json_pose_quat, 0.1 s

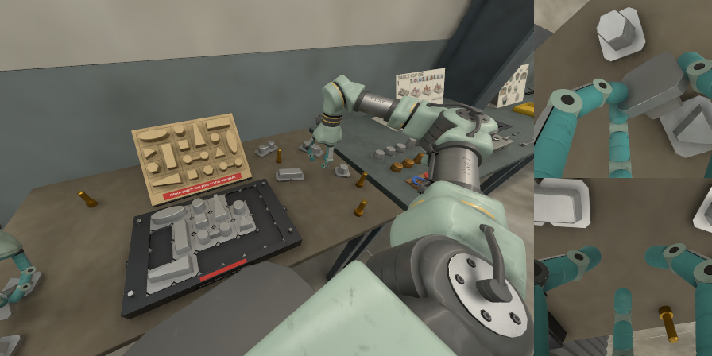R 432 -511 81, -1 0 -100, -82 -57 1, 45, tips 0 -30 146, 27 15 146, -26 15 147. L 487 376 40, -58 18 -79, 30 95 0, 36, tips 0 59 146, 4 -1 143, -9 -11 147. Base. Camera 96 -46 495, 61 -40 -69, -55 -84 0
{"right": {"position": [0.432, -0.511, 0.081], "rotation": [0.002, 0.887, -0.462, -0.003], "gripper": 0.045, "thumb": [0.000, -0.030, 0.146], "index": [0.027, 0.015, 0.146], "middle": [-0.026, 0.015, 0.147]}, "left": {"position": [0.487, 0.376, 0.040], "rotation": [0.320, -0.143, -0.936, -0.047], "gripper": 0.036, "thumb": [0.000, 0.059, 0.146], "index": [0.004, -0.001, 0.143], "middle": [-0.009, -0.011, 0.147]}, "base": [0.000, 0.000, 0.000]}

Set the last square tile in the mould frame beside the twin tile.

{"right": {"position": [0.431, -0.512, 0.080], "rotation": [0.001, 0.887, -0.462, -0.004], "thumb": [0.000, -0.031, 0.146], "index": [0.026, 0.015, 0.147]}, "left": {"position": [0.485, 0.366, 0.059], "rotation": [0.275, -0.158, -0.948, -0.036], "gripper": 0.023, "thumb": [0.000, 0.038, 0.146], "index": [-0.004, -0.012, 0.142], "middle": [0.002, 0.004, 0.140]}, "base": [0.000, 0.000, 0.001]}
